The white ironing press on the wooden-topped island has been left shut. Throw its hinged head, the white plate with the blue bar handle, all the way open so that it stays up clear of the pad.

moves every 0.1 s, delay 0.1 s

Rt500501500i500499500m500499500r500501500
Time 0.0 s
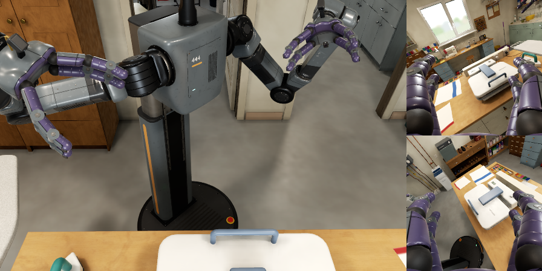C542 R449591370583550474456529415151t522413676i522587676m478587676r478413676e366643444 L582605452469512406413535534151t522588676i522412676m478412676r478588676e591696549

R503503500499500502500t500509500i500491500m500491500r500509500
R509507501498499504500t500512500i500488500m500488500r500512500
R518513502496499507500t500511500i500489500m500489500r500511500
R527520503494498511500t500507499i500490499m500490499r500510499
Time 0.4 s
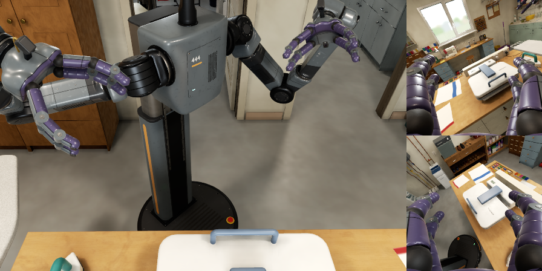C542 R451594370581553474455525414134t522423676i522577676m478577676r478423676e366642444 L582605451469512406413535534151t522588676i522412676m478412676r478588676e591696549

R533525504493498513500t500505500i500489500m500489500r500511500
R536529505493498515500t500505500i500489500m500489500r500511500
R537531506492498516500t500507500i500488500m500488500r500512500
R538532507492497515500t500508500i500489500m500489500r500511500
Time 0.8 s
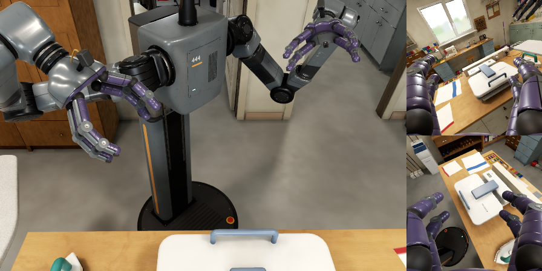C542 R466606372569566470455506411114t522431676i522563676m478563676r478437676e366639442 L582605451469512406413535534151t522588676i522412676m478412676r478588676e591696549

R538534508492497515500t500508500i500489500m500489500r500511500e504489484
R538534508492498515500t500508500i500488500m500488500r500512500e506487479
R537534508492498515500t500509500i500488500m500488500r500512500e507485477
R537535510493498514500t500509500i500488500m500488500r500512500e512484471
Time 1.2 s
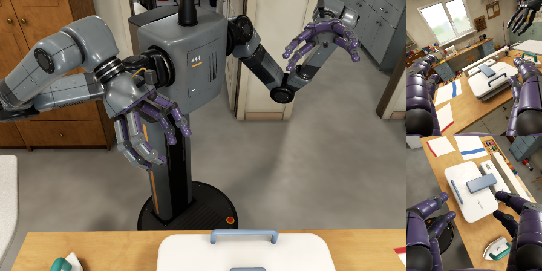C542 R483622375553576463459484410088t522442676i522549676m478549676r478451676e368633435 L582605451469512406413535534151t522588676i522412676m478412676r478588676e591696549

R537536511493498514500t500509500i500488500m500488500r500512500e515485465
R536536510493497514500t500510500i500490500m500490500r500505500e521488458
R535536510493498513500t500512500i500495500m500495500r500505500
R535537511493498513500t500512500i500497500m500497500r500504500
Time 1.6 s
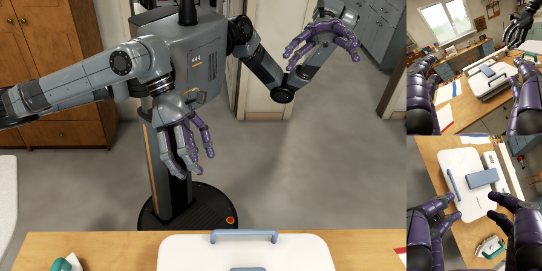C542 R498638379537582456468467411063t522454676i522536676m478536676r478462676e375627419 L582605452469512406413535534151t522588676i522412676m478412676r478588676e591696549

R534538511493498513500t500501500i500497500m500497500r500503500
R532537511493498512500t500508498i500484496m500484496r500517496
R531538511494498511500t500503499i500496499m500496499r500504499
R531540511494498512500t500516497i500482495m500482495r500519495
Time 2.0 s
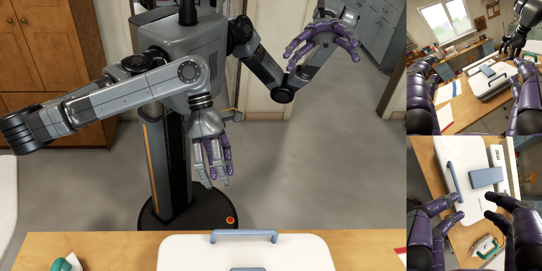C542 R513655383523582448479452415043t522464675i522527674m478527674r478473674e395626397 L582605451469512406413535534151t522588676i522412676m478412676r478588676e591696549

R530541510494498512500t500501501i500508502m500508502r500493502
R528543509494498511500r500491502e558515475
R525543506494498510500
R521541502495499509500
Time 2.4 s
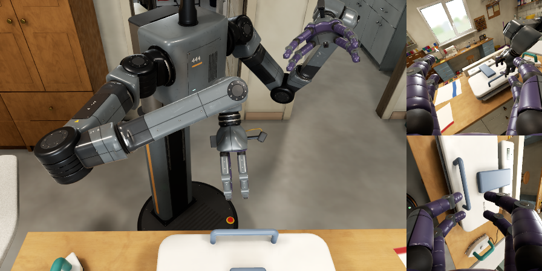C542 R525674387510580441490442419044t522467676i522531676m478531676r478469676e421633382 L582606451469512406413535534151t522588676i522412676m478412676r478588676e591696549

R516537498496499508500
R510531494497499507500
R505523492498499505500
R502514493498499502500
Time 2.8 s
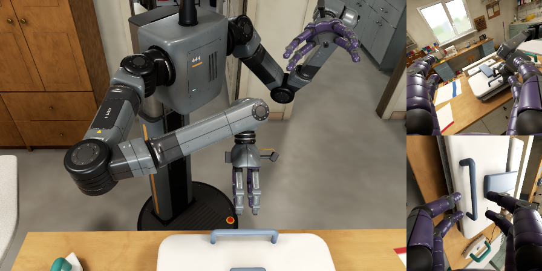C542 R532689385501577437499437423048t522466676i522533676m478533676r478467676e436640378 L582605451469512406413535534151t522588676i522412676m478412676r478588676e591696549

R500507496499499501500
hold
hold
hold
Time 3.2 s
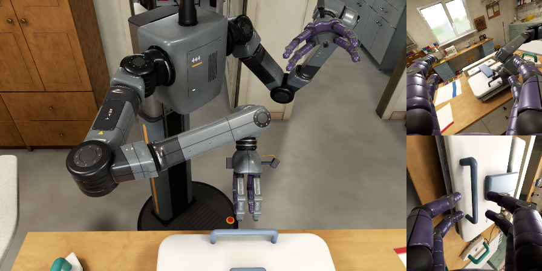C542 R532692384500577436500436423048t522466676i522533676m478533676r478467676e437641378 L582605452469512406413535534151t522588676i522412676m478412676r478588676e591696549

R499506494t500502499i500496499m500496499r500504499
R498513488t500509498i500486497m500486497r500513497
R497519483t500502500i500497500m500497500r500503500
R498522480t500510498i500486496m500485496r500514496
R499521482t500500501i500502501m500502501r500499501
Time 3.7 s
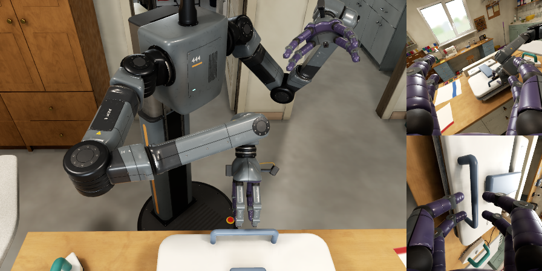C542 R531697379500577436500436423034t522472675i522525674m478525674r478474674e434642379 L582605452469512406413535534151t522588676i522412676m478412676r478588676e591696549

R499518485t500504499i500494499m500494499r500506499
R500513490t500513496i500481494m500482494r500518494
R500508494t500501500i500498500m500498500r500501500
R500503497t500511497i500485495m500485495r500514495
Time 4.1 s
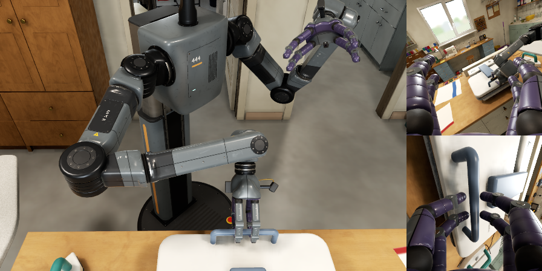C542 R531705372500577436500436423019t522479673i522517673m478516673r478483672e431643379 L582605451469512406413535534151t522588676i522412676m478412676r478588676e591696549

Rt500493504i500513505m500513505r500488505
R500500500
Rt500497503i500505504m500505504r500494504
Rt500504500i500498501m500498501r500502501
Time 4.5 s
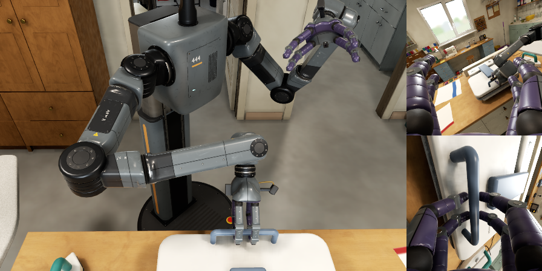C542 R531706371500577436500436423022t522478675i522519675m478519675r478481674e431643380 L582605451469512406413535534151t522588676i522412676m478412676r478588676e591696549

Rt500505500
Rt500505500i500495500m500495500r500504500
Rt500505500r500504500
Rt500505500i500495500m500495500r500504500
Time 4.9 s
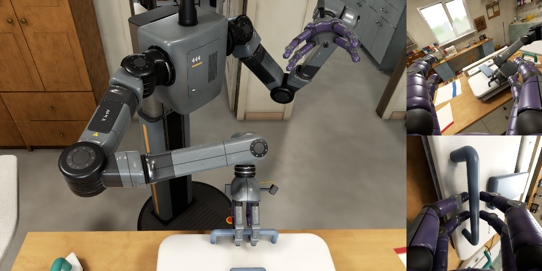C542 R531706371500577436500436423015t522483676i522516676m478516676r478483675e431643380 L582605451469512406413535534151t522588676i522412676m478412676r478588676e591696549

Rt500505500i500495500m500495500r500504500
Rt500505500i500495500m500495500r500504500
Rt500505500i500495500m500495500r500504500
Rt500505500i500495500m500495500r500504500
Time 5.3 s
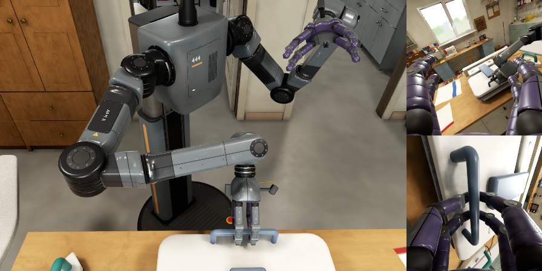C542 R531706371500577436500436423002t522489676i522510676m478510676r478488676e431643380 L582605451469512406413535534151t522588676i522412676m478412676r478588676e591696549

R500499500r500504500
R500494500501500500500r500504501
R500487499502500500500t500504498i500494497m500495498r500504498
R500478496504500500500t500510495i500487494m500487494r500511494
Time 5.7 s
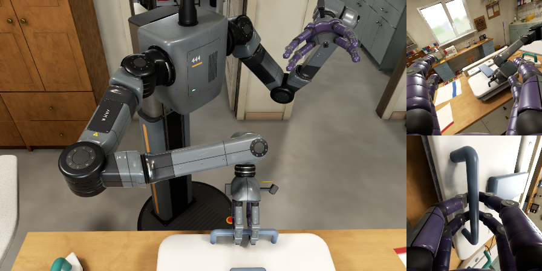C542 R531705371500577436501436423000t522491677i522508677m478507677r478491677e431643380 L582605451469512406413535534151t522588676i522412676m478412676r478588676e591696549

R500467494505500499500t500525487i500472484m500471483r500527484
R500456491507500499500t500537478i500461472m500459471r500543471
R500452487508500499500t500538477i500460470m500458469r500545469
R500451484509501499500
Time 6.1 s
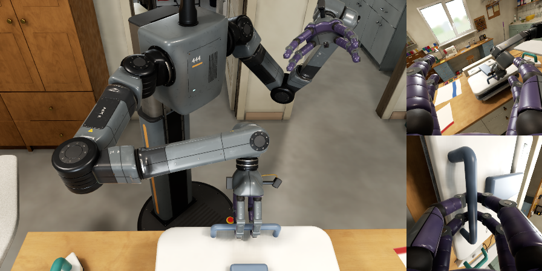C542 R531694369500582443501443418000t522490677i522502674m478504675r478491675e428639380 L582605451469512406413535534151t522588676i522412676m478412676r478588676e591696549

R500452481509501500500
R500453478509500500500r500542470
R500455475509500500500
R500457472508501500500
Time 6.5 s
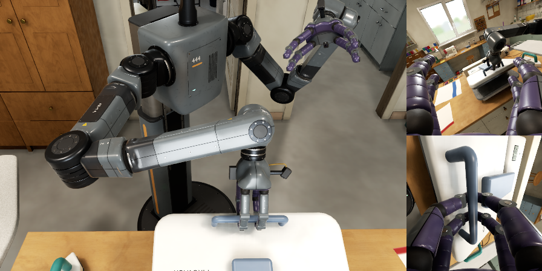C542 R531674362500589454502454411000t522490677i522502674m478502674r478492675e427634380 L582605451469512406413535534151t522588676i522412676m478412676r478588676e591696549

R500459470508501500500
R500461467509501499500
R500463465509501499500
R500465463508501500500
